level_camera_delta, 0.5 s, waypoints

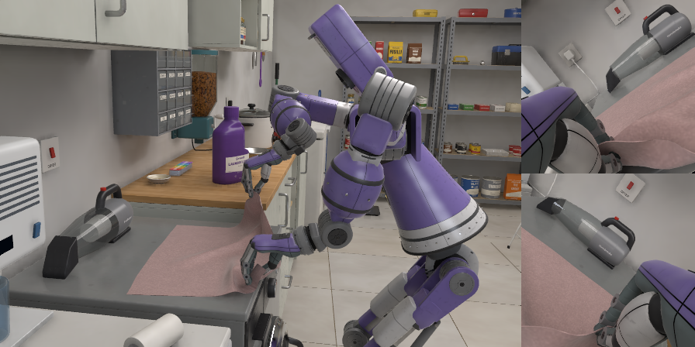R -16 371 1474, -17 98 0, -98 -17 0, 0, tips 14 42 124, 22 49 125, 3 47 125, -13 47 122. L -12 471 1107, -45 89 4, 89 45 -8, 0, tips 17 -40 124, 21 -51 126, 3 -46 124, -13 -47 122. Camera 502, 0 21 98, 100 -2 0

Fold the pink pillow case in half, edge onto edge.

R501500506500499500500t507540475i496474486m503487492r500500500 L502483501499501493500t505461477i497527486m503510495
